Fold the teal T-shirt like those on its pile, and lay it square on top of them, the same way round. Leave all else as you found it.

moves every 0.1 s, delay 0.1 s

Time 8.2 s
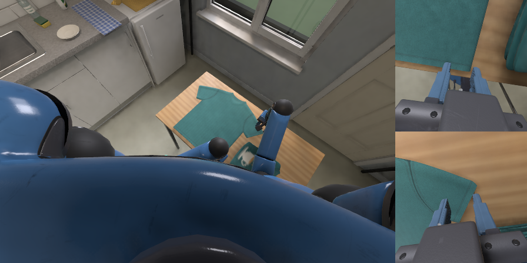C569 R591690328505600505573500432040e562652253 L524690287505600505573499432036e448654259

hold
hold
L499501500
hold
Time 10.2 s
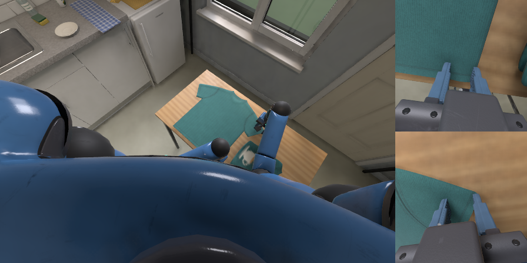C569 R593698329501600500573500431040e564652256 L524698287500600501573500432036e450654260

R500505499500500500495 L500503500499500500496
R500504499500500500490 L500502500499500500492
R499504500 L499501501
R498504501500500500490 L498501501500500500490
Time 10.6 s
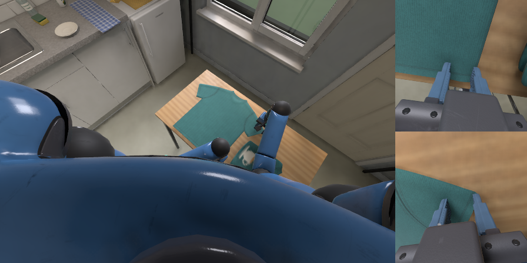C569 R592698329501600500573500431040e564652256 L524698287500600500573500432036e450654260

R498504502500500500495 L498502502
R498504502500500501490 L498502502500500500492
R497504502 L498502502
R497503502500500500495 L498502502499500500496
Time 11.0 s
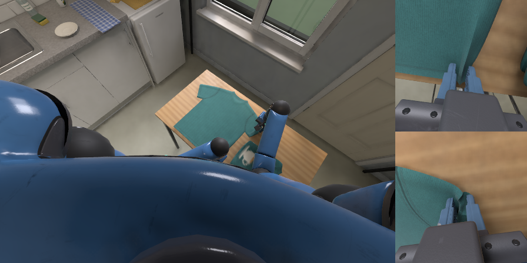C569 R592698330500600500573500431020e564651256 L523698288500600501573500432018e449654260

R497503502 L498502503
R497503502500500500495 L498502503500500500496
R497503502 L497502503
R498503502500500501497 L497502503500500500497
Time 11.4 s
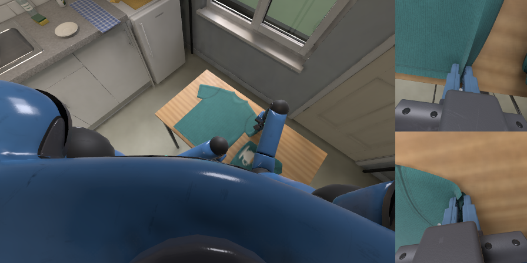C569 R591698331501600500573500431011e563651257 L522698288500600500573500432010e449654260

R497503502 L497502502
R497503502499500500495 L498502502
R497503502 L498502502
R497503502 L497502502
